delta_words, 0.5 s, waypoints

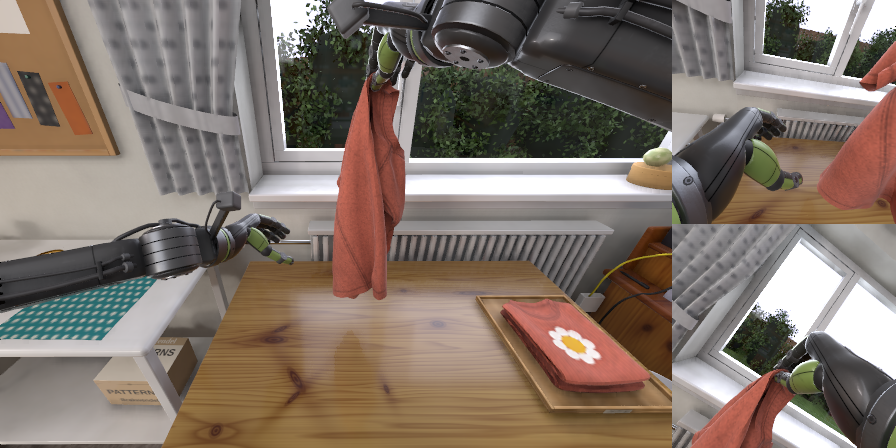R 62 -5 456, -14 64 76, -9 -77 63, 0, tips 15 41 125, 22 52 126, 4 49 126, -12 47 122, -28 49 109. L -107 298 455, 70 64 32, 26 18 -95, 70, tips 15 -4 124, 21 -89 126, 4 -89 126, -12 -89 122, -28 -91 109. Base. Head 0 29. Camera 542, 0 48 88, 100 0 0

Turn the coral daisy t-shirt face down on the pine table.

R right 0 open 1t506543474i496474487m501487492r500501500l500501500 L left 7 down 5 near 5 tipright 2 open 1t500500500i500500500m500500500r500500500l499500500 B500500500 E500501
